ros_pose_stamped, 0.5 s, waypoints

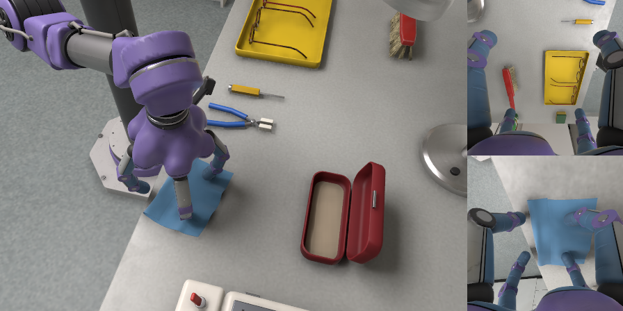R 653 -453 21, -7 0 -100, 76 -65 -5, 98, tips 0 -58 179, 56 0 179, 0 60 178, -57 0 179. L 736 -39 298, 0 0 -100, -42 -91 0, 195, tips 0 110 179, 110 0 179, 0 -110 179, -110 0 179. Camera 952 -718 622, -33 49 -81, 83 55 0
right_pose: {position: {x: 0.6534, y: -0.4533, z: 0.0212}, orientation: {x: -0.908, y: -0.418, z: 0.032, w: 0.013}}
right_gripper: {position: 0.0985}
right_thumb: {thumb_x: 0.0000, thumb_y: -0.0579, thumb_z: 0.1793}
right_index: {index_x: 0.0562, index_y: 0.0003, index_z: 0.1787}
right_middle: {middle_x: 0.0004, middle_y: 0.0601, middle_z: 0.1783}
right_ring: {ring_x: -0.0568, ring_y: 0.0000, ring_z: 0.1793}
left_pose: {position: {x: 0.7360, y: -0.0395, z: 0.2975}, orientation: {x: 0.977, y: -0.215, z: 0.000, w: 0.000}}
left_gripper: {position: 0.1954}
left_thumb: {thumb_x: 0.0000, thumb_y: 0.1098, thumb_z: 0.1788}
left_index: {index_x: 0.1099, index_y: 0.0000, index_z: 0.1788}
left_middle: {middle_x: 0.0000, middle_y: -0.1099, middle_z: 0.1788}
left_ring: {ring_x: -0.1099, ring_y: 0.0000, ring_z: 0.1788}

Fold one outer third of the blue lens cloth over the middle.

right_pose: {position: {x: 0.6519, y: -0.4526, z: 0.0225}, orientation: {x: -0.907, y: -0.419, z: 0.031, w: 0.014}}
right_gripper: {position: 0.1061}
right_thumb: {thumb_x: 0.0000, thumb_y: -0.0605, thumb_z: 0.1791}
right_index: {index_x: 0.0619, index_y: -0.0002, index_z: 0.1791}
right_middle: {middle_x: -0.0002, middle_y: 0.0646, middle_z: 0.1792}
right_ring: {ring_x: -0.0609, ring_y: 0.0000, ring_z: 0.1791}
left_pose: {position: {x: 0.7361, y: -0.0397, z: 0.2975}, orientation: {x: 0.977, y: -0.215, z: 0.000, w: 0.000}}
